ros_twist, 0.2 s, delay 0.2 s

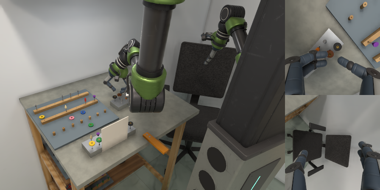R 430 -311 260, 73 -19 -65, 61 -23 76, 126, tips 0 -75 146, 12 74 147, -12 74 147. L 472 151 69, 0 0 -100, 53 85 0, 22, tips 0 20 129, 12 -19 131, -12 -19 130. Base. Camera -324 471 629, 72 -42 -55, -45 -89 9

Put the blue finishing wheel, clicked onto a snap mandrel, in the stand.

right_twist: {linear: {x: 0.000, y: 0.000, z: 0.000}, angular: {x: 0.00, y: 0.00, z: 0.00}}
right_gripper: {position: 0.126}
right_thumb: {thumb_x: 0.000, thumb_y: 0.000, thumb_z: 0.000}
right_index: {index_x: 0.000, index_y: 0.000, index_z: 0.000}
right_middle: {middle_x: 0.000, middle_y: 0.000, middle_z: 0.000}
left_twist: {linear: {x: -0.032, y: 0.188, z: -0.009}, angular: {x: 0.02, y: 0.00, z: 0.67}}
left_gripper: {position: 0.025}
left_thumb: {thumb_x: 0.000, thumb_y: 0.000, thumb_z: 0.000}
left_index: {index_x: 0.000, index_y: -0.007, index_z: 0.001}
left_middle: {middle_x: 0.000, middle_y: 0.000, middle_z: 0.000}
cmd_vel: {linear: {x: 0.000, y: 0.000}, angular: {z: 0.00}}
